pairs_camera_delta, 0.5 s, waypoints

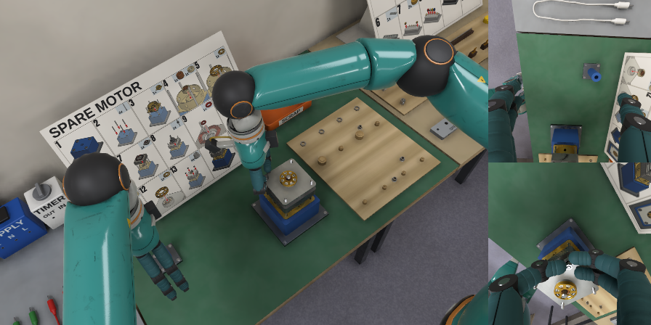R 37 29 765, 21 56 80, 1 -82 57, 5, tips 0 -13 129, 12 7 129, -12 13 131. L -149 154 651, 11 56 82, -56 -65 52, 126, tips 0 76 146, 12 -74 147, -12 -74 147. Base. Camera 778, -11 -56 -82

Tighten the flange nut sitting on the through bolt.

R: position x=+4 y=+5 z=-3 rotation rx=-13.8 ry=-35.6 rz=-51.0 grip=-3 thumb thumb_x=+0 thumb_y=+3 thumb_z=+0 index index_x=+0 index_y=-1 index_z=+2 middle middle_x=+0 middle_y=-5 middle_z=-1 | L: position x=+0 y=+1 z=+1 rotation rx=-0.1 ry=+0.0 rz=+0.0 grip=-1 thumb thumb_x=+0 thumb_y=+0 thumb_z=+0 index index_x=+0 index_y=+0 index_z=+0 middle middle_x=+0 middle_y=+0 middle_z=+0
